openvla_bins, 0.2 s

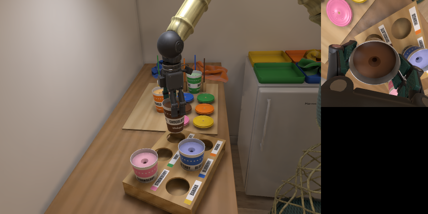R 51 0 883, 8 87 49, 26 46 -85, 84. Camera 1438, -8 -87 -49

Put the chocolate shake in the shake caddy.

129 145 137 128 128 128 180
